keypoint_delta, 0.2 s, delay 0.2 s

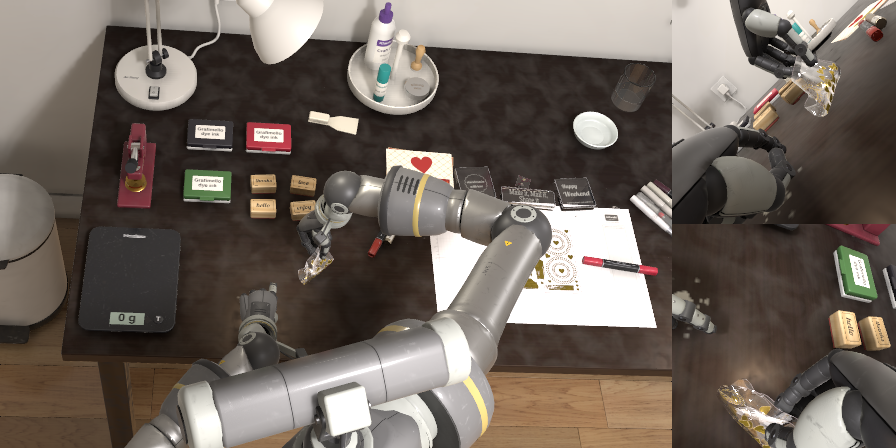R 164 1546 985, 33 91 -26, -71 42 57, 0, tips 13 35 103, 18 47 104, 3 47 104, -11 43 102, -23 45 92. L 65 1596 880, -1 94 34, -2 34 -94, 0, tips 27 -65 80, 24 -92 102, 5 -33 54, -8 -32 50, -18 -32 46. Camera 2360, 10 82 56, 99 -12 0

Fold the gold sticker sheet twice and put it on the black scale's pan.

R475524519537464469541473465t501505498i500496499m500499500r500500500 L500500500t500500500i500500500m499500500r500500500l500501501
